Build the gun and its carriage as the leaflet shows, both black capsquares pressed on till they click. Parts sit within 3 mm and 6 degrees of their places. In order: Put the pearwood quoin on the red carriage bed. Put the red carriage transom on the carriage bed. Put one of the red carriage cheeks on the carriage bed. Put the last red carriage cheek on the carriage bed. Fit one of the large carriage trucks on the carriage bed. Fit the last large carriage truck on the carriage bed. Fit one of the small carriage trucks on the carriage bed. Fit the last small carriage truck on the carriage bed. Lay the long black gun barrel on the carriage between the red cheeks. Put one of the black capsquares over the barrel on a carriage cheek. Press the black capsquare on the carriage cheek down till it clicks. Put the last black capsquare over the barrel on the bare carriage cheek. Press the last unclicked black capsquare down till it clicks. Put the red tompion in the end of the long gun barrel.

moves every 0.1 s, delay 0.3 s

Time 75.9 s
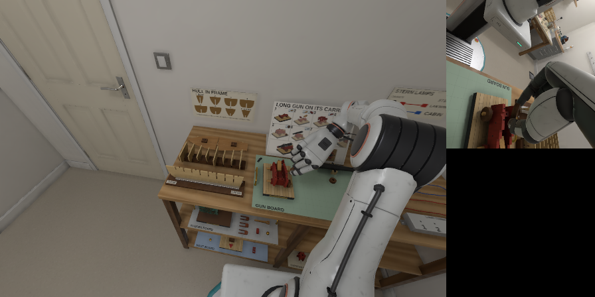C545 R574648369467592520440495420018t522539676i521593678m510564590r485561580l468559573e566552300

R460512507488483477500
R464521507488484477500
R468531506488486476500
R474536504490488477500
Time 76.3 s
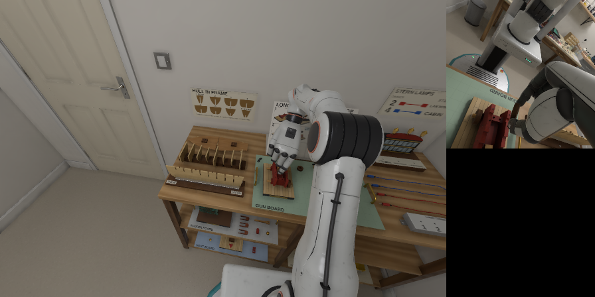C545 R559649371496600494465493407018t522539676i521593678m510564590r485561580l468559573e551556310

R483534502493491483500
R491527501495495489500
R498515500498498494500
R500505499t500508498i502491498m500500499
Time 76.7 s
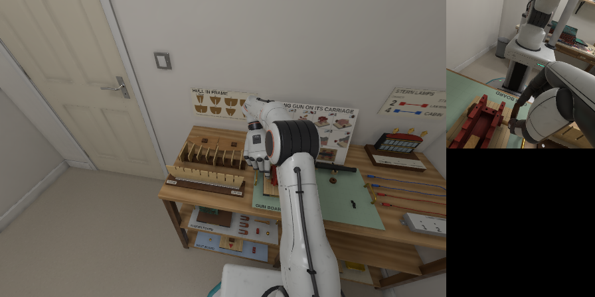C545 R548661373533592480482485403018t522539676i521593678m510564590r485561580l468559573e535570323

Rt500507499i502492498
Rt500504499i501495499m500500501r500500501
Rm500499503r500499502l501499502
R501499499500500501500m500499504r500499503l501499503
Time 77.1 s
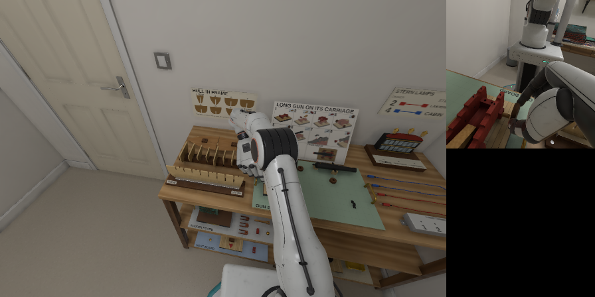C545 R546668374545586477485482403018t522539676i521593678m510564589r485561580l468559573e530578327

R501502499m499499504r500499503
R501509500500500500500
R501513500
R501513500500500499500
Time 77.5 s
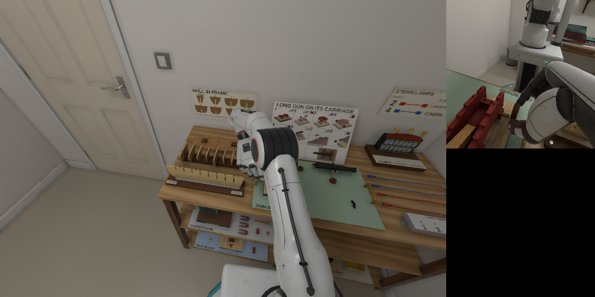C545 R546668374544587477485482403018t521538676i522593679m510563592r485560582l469558575e530578327

R501509499t500506499i500494498
R501504499500500500500t500505499i500495499
hold
R501499499l501499501
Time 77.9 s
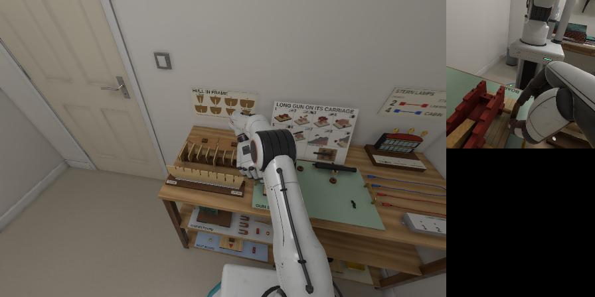C545 R546673374545586477485482403018t521538676i522593679m509562594r485560584l469558576e530581329

Rm500500501
hold
R503500499501501501500
R505500498501502501500
